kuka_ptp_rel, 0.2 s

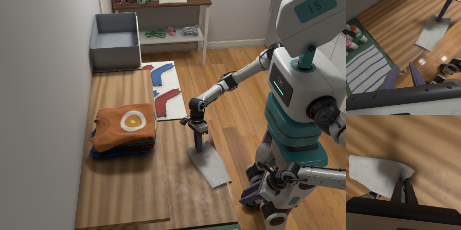R joints 36 24 -48 89 -126 90 27, 447 -94 777, -5 24 -97, 30 -92 -24, 10. L joints 42 101 -69 138 70 -36 9, 350 309 912, 41 -29 -86, -58 -82 0, 40. Torso joints 401. Base. Camera 751 1005 2006, -11 -74 -66, -99 15 0

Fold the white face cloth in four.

R: PTP_REL {A1 0.21, A2 1.05, A3 0.38, A4 0.99, A5 0.42, A6 0.24, A7 -0.63}
R: GRIP(5.8)
L: PTP_REL {A1 0.01, A2 0.07, A3 -0.02, A4 0.10, A5 -0.09, A6 0.03, A7 0.09}
